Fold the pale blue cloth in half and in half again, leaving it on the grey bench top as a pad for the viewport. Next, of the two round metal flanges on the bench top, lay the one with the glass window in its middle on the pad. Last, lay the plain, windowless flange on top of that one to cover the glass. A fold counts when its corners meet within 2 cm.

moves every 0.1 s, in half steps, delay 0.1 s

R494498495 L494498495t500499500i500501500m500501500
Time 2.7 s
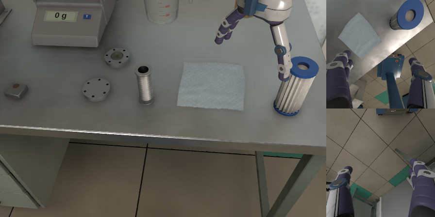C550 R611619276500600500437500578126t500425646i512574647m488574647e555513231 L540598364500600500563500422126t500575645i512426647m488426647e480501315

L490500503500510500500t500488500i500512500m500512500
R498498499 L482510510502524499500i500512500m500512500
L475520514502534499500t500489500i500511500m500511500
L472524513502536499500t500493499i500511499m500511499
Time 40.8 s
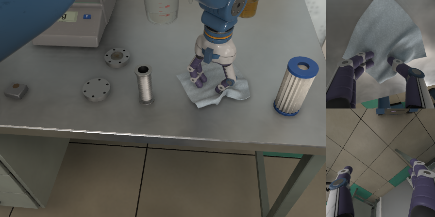C550 R611619277500600500437500578126t500425646i512574647m488574647e555513231 L526637383498600502583503445030t500524646i512477647m488477646e478530332

hold
hold
hold
L485466486497504503500t500512500i500491500m500490500
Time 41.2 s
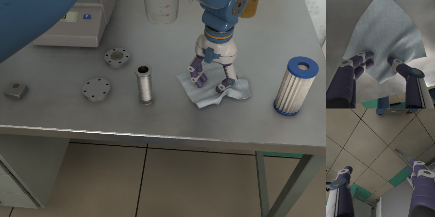C550 R611619277500600500437500578126t500425646i512574647m488574647e555513231 L526637383498600502584503445030t500524646i512477647m488477646e478530332

L488420489497506503500t500527499i500479500m500479500
L493394492499508502500t500525499i500476500m500476500
L492404486497510505500t500515500m500483500
L492440486497520503500t500504500
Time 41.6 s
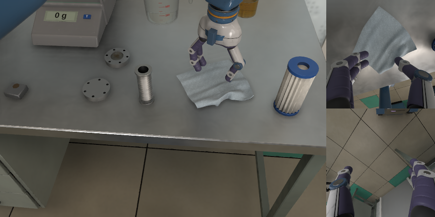C550 R611619277500600500437500578126t500425646i512574647m488574647e555513231 L527623385498600502582503442068t500545645i512461647m488461647e476520330

L492482486495530504500
L492508488495536504500
L495512489495538504500
L497512489494536502500
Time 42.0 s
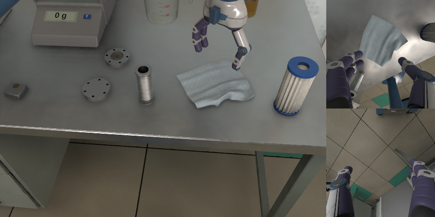C550 R611619277500600500437500578126t500425646i512574647m488574647e555513231 L529614385498600502568502427080t500550646i512452647m488453647e476516329

L496512487494536502500
L495514483495536504500
L494514481495534504500
L487516479495522504500
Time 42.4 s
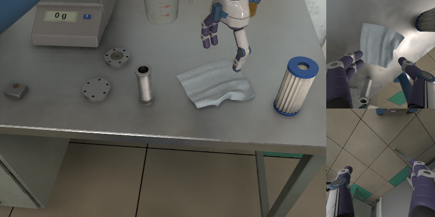C550 R611619277500600500437500578126t500425646i512574647m488574647e555513231 L532615386499600501546501411080t500550646i512452647m488452647e478520329

hold
hold
L474516477
hold
